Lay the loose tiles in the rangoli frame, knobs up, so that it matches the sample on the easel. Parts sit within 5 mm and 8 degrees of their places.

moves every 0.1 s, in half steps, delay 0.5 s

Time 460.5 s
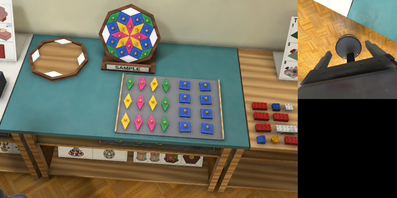C552 R355748434500600500581500559110e383656362

hold
B502498497
R501500499 B507494488
R501500501 B514488475
B521482463
B528477452
B532473444
B536468435
B539464429
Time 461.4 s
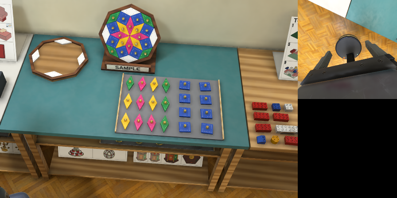C552 R358748437500600500582500557110e383656363

B542462425
B542462424
B541462425
B540464428
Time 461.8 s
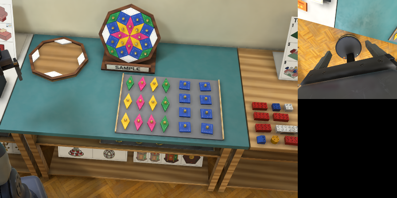C552 R377748459500600500590500544110e390656380

B538466432
B534470439
B530474447
B524479458
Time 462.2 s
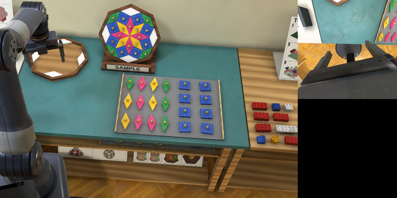C552 R407749482500600500597500525110e406656405

B517485469
B511491480
hold
hold
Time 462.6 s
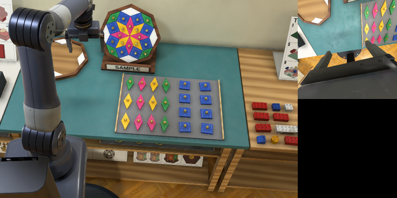C552 R446749501500600500600500503110e425656424

hold
hold
R503500500500500500460
R510502505500496500460
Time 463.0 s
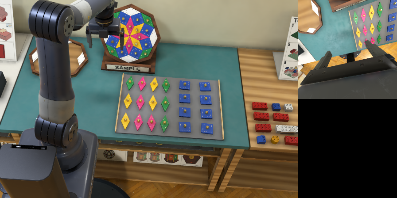C552 R461749505500600500600500495110e435655432

R519506512503490500460
R531520523506484500460
R539534532506478500460
R541556533506472500460
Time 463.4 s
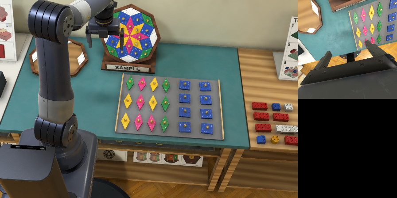C552 R460748505500600500600500494110e436656432

R539574532508466500460
R534584526508466500462
R529588520508466500500
R524590518507466502500
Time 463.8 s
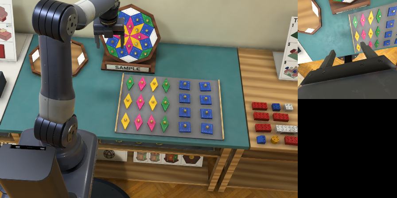C552 R465752509500600502600500504078e438657435

R522590518508464503500
R520588517508466503500
R519588515508466503500
R518590514508466503500
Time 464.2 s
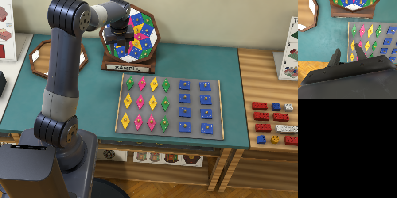C552 R472766515498600506597500525047e444662446

R516590512507466505500
R512580511507470505500
R509566508505474503500
R508546506504482502500
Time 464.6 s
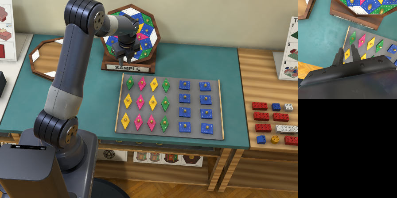C552 R478788520493599511585501552027e453670457

R505530503501488501500
R503514500
hold
hold
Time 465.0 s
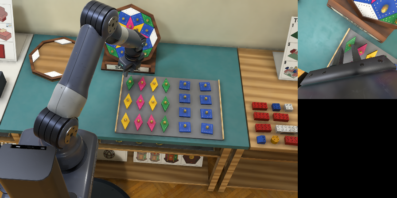C552 R481807522486598513570501571027e462683468

hold
hold
hold
hold
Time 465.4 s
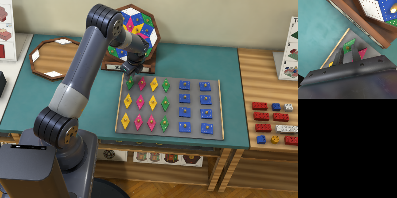C552 R482813523484598513564501576027e465689471

R500498497
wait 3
R500516494
R502534493
R500534494
R499522499
R499510499
hold
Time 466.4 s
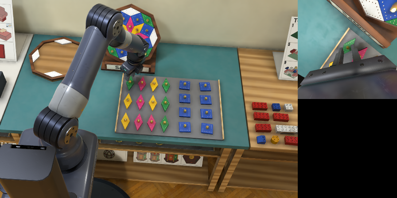C552 R482813523484598513565500576027e465688471

hold
R499498499501500501474
hold
hold
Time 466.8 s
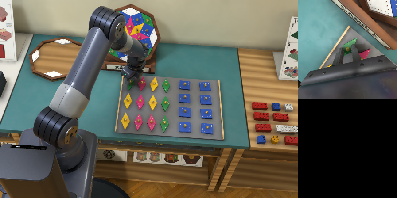C552 R482819522484598513565501576027e467692473

hold
hold
hold
hold
hold
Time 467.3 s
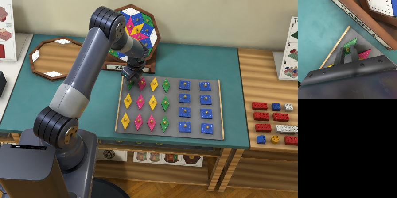C552 R482820522484598513565500576021e467693473

R499482499
R499468499
R487464498501502499500
R470466497500506500500
R448470498500512500500
R428476500500514500500
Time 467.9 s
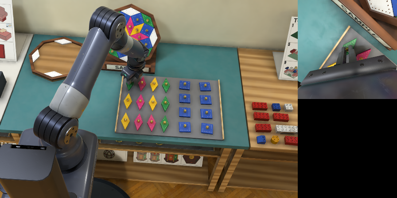C552 R482820522484598513565501576011e467693473

R409482501500516500500
R401490503500516500500
R395496508500516500500
R399498513500516500500
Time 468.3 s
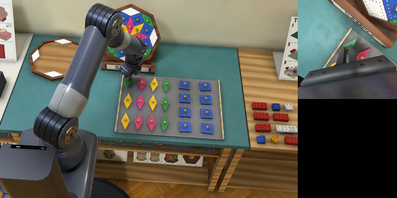C552 R479813522484598514566500575011e464687471

R401496521500518500500
R402496531501518501500
R406498541500516503500
R411498550500516503500
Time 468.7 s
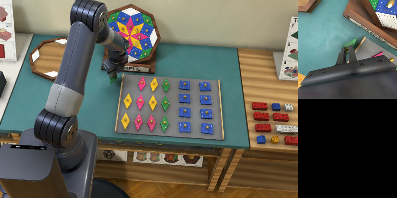C552 R464809522486598515574500568011e452681470

R413498556500516500500
R416498559500516500500
R418498565501516501500
R422498569501516501500
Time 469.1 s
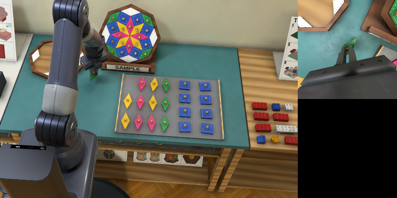C552 R438809527489598517583500556011e438679473

R425498569501516501500
R427498568500518500500
R428498570500518500500
R428500570503516500500
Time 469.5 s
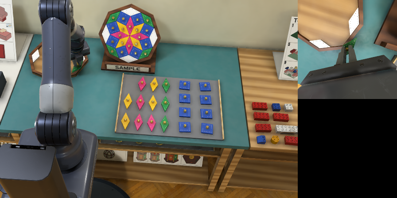C552 R419809540491598518589500546011e426684478

R428502570503516500500
R428502570501516501500
R436504563501516501500
R446506554501516501500
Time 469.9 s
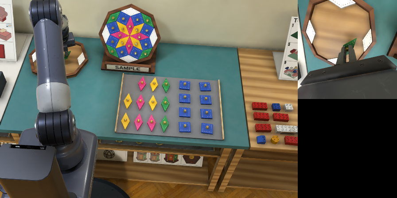C552 R404809553492598519594500535011e416692483

R461508540501512501500
R473512527501508499500
R485516513
R496516504501502501500
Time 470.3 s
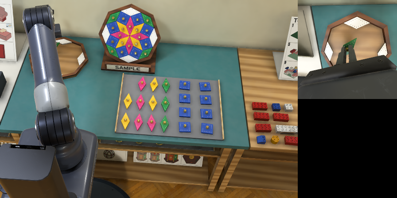C552 R386809571496598520598500521011e407707490

R501510501
hold
hold
hold
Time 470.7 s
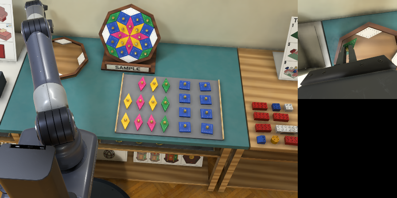C552 R376812580498598520599500512011e401722493

hold
hold
R503496500
hold
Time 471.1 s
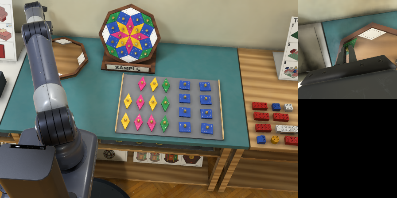C552 R375814581497598521599500511011e401725494

hold
R503498497
hold
R501498499
R503506500499500499500
R507516502496500498500
R506516500
R503512500
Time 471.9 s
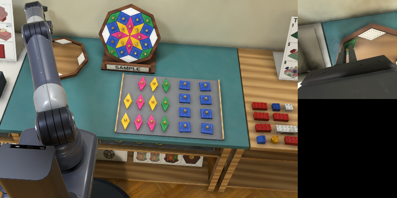C552 R376814581497598521599500511011e401725494

R500510500
R499510501
hold
hold
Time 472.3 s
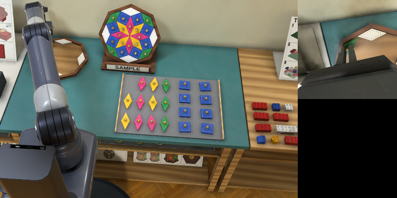C552 R376816582498598519599500511011e401728495

hold
R501500499500500500515
R501500499500500500512
hold
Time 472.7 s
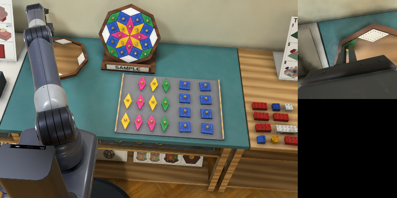C552 R376819582498598519599500511011e401732495

hold
R503488497
R503474497
R507464493
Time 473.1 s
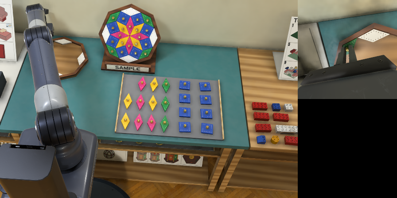C552 R376819582498598519599500511016e401732495

R517466483499504499500
R531468469499506499503
R548470455499508501500
R564474440499510501500
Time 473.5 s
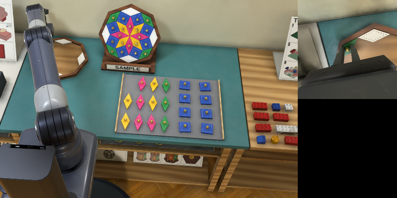C552 R376819582498598519599500511023e401732495

R575484431497510500500
R579492424496510501500
R580496421496510501500
R578496417497510500500
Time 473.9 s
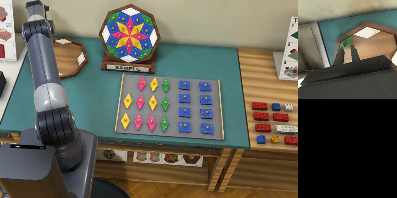C552 R379812579499598518600499509026e402721493

R577498415497510500500
R578498417497510500500
R580498421497510500500
R579498424496510501500
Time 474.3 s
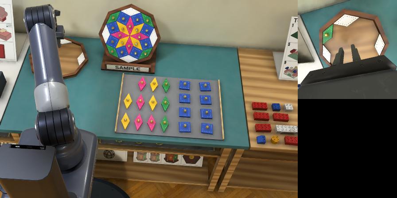C552 R395809565500599517600500501026e410701488

R585500424496510501500
R589500434497510500500
R594500443497510500500
R598500450497510500500
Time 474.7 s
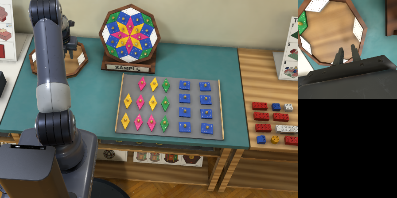C552 R412808547500599515600500494026e419688481

R602498455497510500500
R605498465497510500500
R608500476497510500500
R611500484497510500500
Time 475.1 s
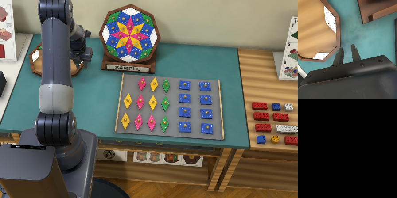C552 R430808532501599513599501486026e429681475

R615500488497510500500
R614500492496510498500
R612498496496510498500
R613498498497512500500
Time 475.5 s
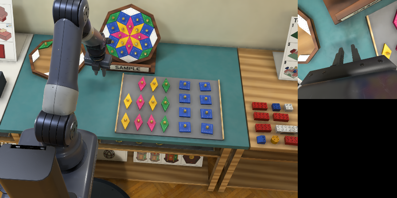C552 R449808523501599512598501480026e442679471

R612498496497512500500
R609500496499510499500
R613504498499510499500
R609510499497510500500
